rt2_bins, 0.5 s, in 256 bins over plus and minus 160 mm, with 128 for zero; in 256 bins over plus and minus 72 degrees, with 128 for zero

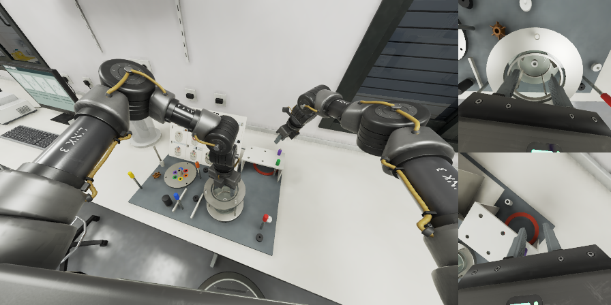R 748 -189 164, 27 22 -94, 62 -78 0, 34. L 451 59 136, 0 1 -100, -42 -91 0, 60. Base. Camera 131 8 682, 69 7 -72, 10 -99 0

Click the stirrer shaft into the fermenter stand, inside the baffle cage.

0 128 128 128 128 128 128 175 140 155 161 128 128 128 115 128 128 128
